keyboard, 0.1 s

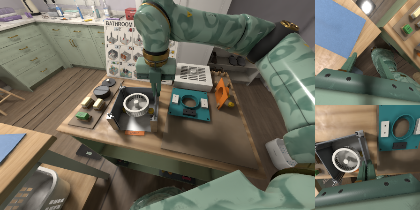R -3 266 282, 0 100 1, 100 0 -6, 3. L -468 194 82, 0 100 0, 96 0 29, 60. Base. Head -17 50. Camera 1266, 0 77 64, 100 0 0

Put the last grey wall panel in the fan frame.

R> a1 f5 x3
